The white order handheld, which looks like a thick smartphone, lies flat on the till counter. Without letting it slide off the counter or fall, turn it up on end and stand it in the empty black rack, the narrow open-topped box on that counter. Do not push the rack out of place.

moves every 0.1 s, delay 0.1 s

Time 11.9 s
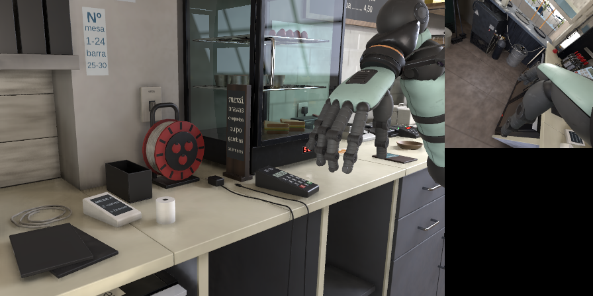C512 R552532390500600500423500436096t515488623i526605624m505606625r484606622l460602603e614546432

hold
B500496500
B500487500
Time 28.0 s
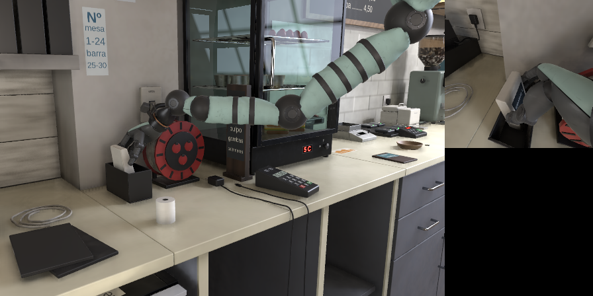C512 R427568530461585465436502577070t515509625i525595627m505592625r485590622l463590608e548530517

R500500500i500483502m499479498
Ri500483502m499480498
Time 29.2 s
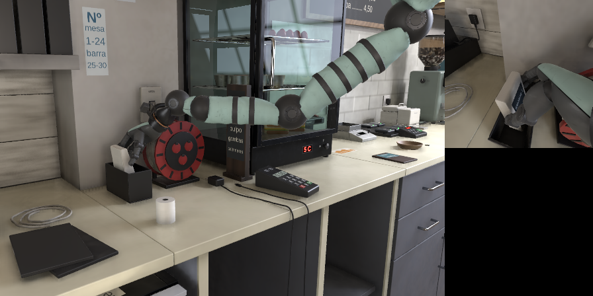C512 R427568530461585465436502577081t515502624i525599626m505598625r485596622l462593608e548530517

Rt500486499m500508500r499508500l498507496
Rt500492500r500505500
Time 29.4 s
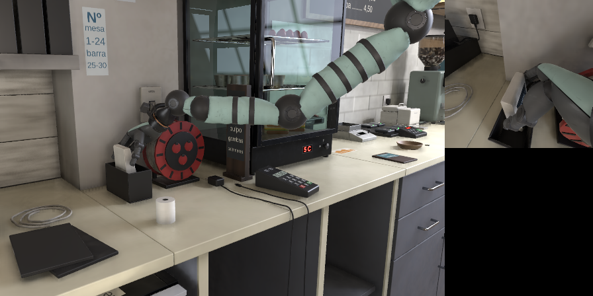C512 R427568530461585465436502577094t515495624i526604625m505603625r484601622l461597606e548530517

Ri500501500
R501494501m500499500r500500499
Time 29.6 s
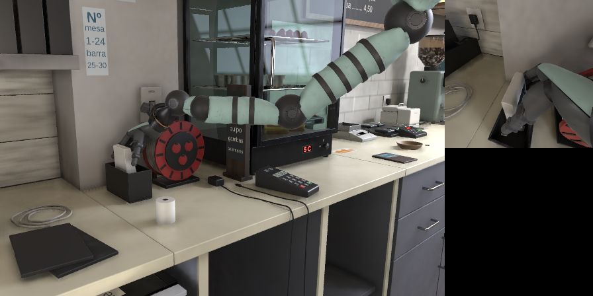C512 R427568530461585465436502577096t515489623i526605624m505606625r484604622l461597606e548530517

R504484503r500499500
R507472506m500498500
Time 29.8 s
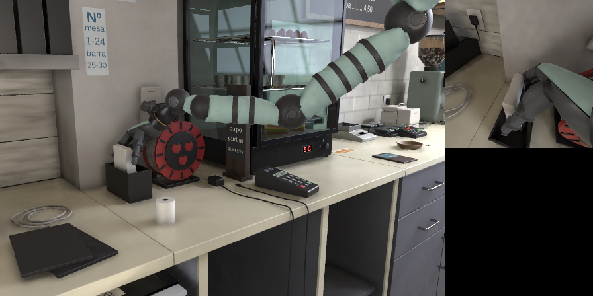C512 R427566531461585465436502577096t515490624i526605625m505605625r484603621l461597606e548530517

R508462509t500501500m500498500
R508458509
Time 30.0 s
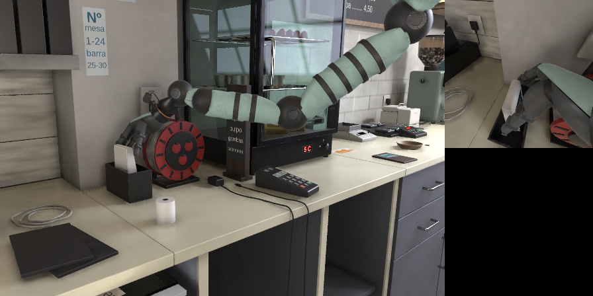C512 R429559532461585465436502577096t515490624i526604625m505604625r484603622l461597606e549531518

R507460507
R505466505
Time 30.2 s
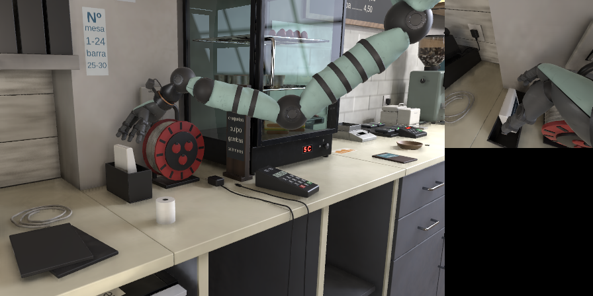C512 R431549534461585465436502577096t515491624i526604625m505603625r484603622l461597606e548531519

R503473503
R502483502
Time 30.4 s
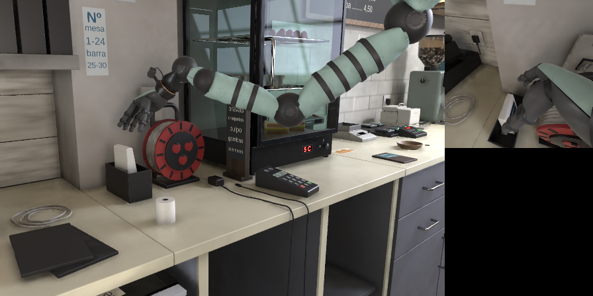C512 R432541536461585465436502577096t515491624i526604625m505603625r484603622l461597606e547528519

R501493500
hold
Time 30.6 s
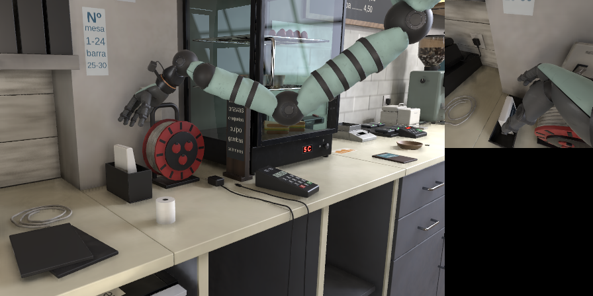C512 R432539536461585465436502577096t515491624i526604625m505603625r484603622l461597606e546528519

hold
hold
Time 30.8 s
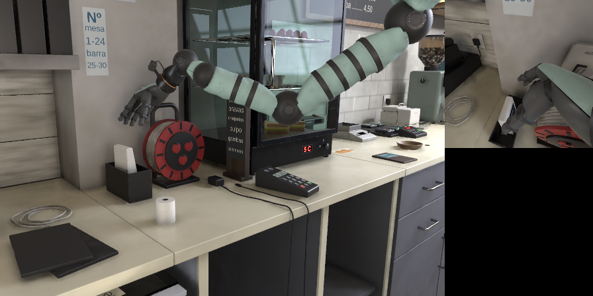C512 R432539536461585465436502577096t515491624i526604625m505603625r484603622l461597606e546528519

hold
hold
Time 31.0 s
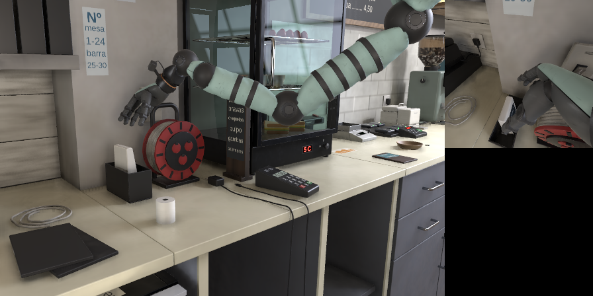C512 R432539536461585465436502577096t515491624i526604625m505603625r484603622l461597606e546528519

hold
hold
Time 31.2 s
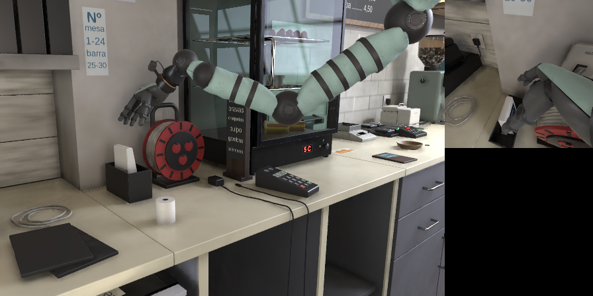C512 R432539536461585465436502577096t515491624i526604625m505603625r484603622l461597606e546528519

Ri500501500
Ri500499500
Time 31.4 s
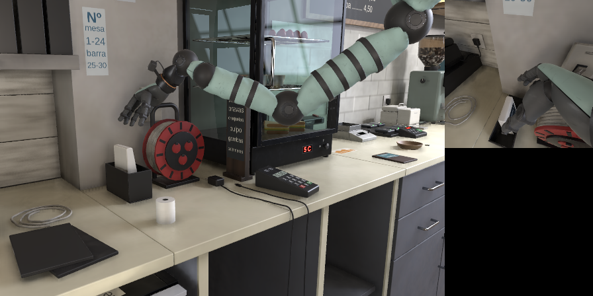C512 R432539536461585465436502577096t515491624i526604625m505603625r484603622l461597606e546528519

hold
hold
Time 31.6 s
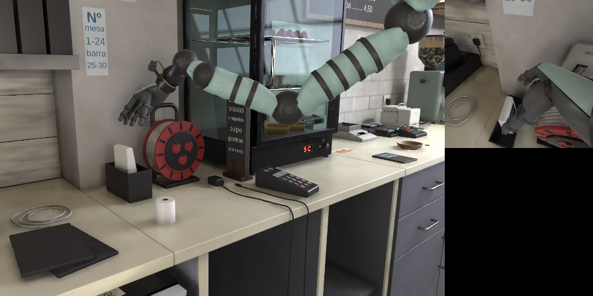C512 R432539536461585465436502577096t515491624i526603625m505603625r484603622l461597606e546528519

hold
hold
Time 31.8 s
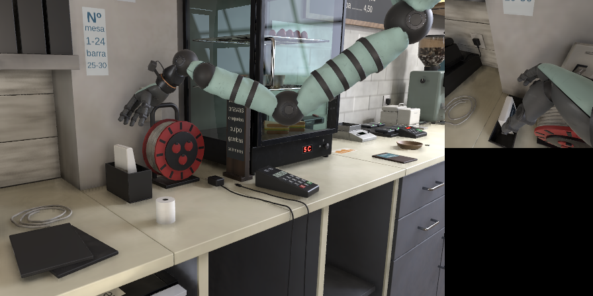C512 R432539536461585465436502577096t515491624i526603625m505603625r484603622l461597606e546528519

hold
hold
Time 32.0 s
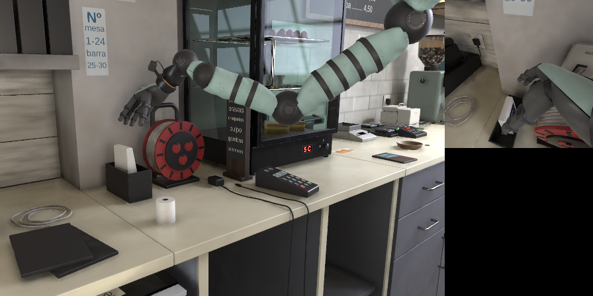C512 R432539536461585465436502577096t515491624i526603625m505603625r484603622l461597606e546528519

done
